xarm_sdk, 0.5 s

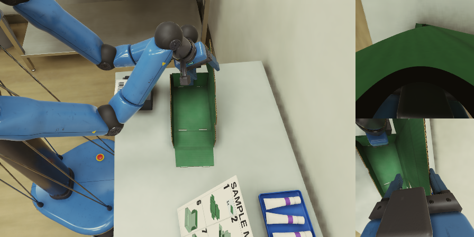R 627 33 1130, 52 17 -84, 85 -5 52, 70. L 602 170 914, 6 -10 -99, -6 -99 10, 19. Base. Camera 482 -560 1827, 5 51 -86, 100 -9 0
right.set_servo_cartesian([627.0, 33.0, 1129.8, 148.1, -9.9, 92.5])
right.set_gripper_position(635)
left.set_servo_cartesian([602.2, 169.7, 914.1, 174.5, -4.0, -3.1])
left.set_gripper_position(176)
base.move(0.0, 0.0, 0.0)

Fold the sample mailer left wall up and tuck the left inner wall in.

right.set_servo_cartesian([627.2, 33.1, 1129.3, 148.1, -9.9, 92.5])
right.set_gripper_position(633)
left.set_servo_cartesian([602.6, 173.5, 911.1, 180.2, -3.8, -3.5])
left.set_gripper_position(85)
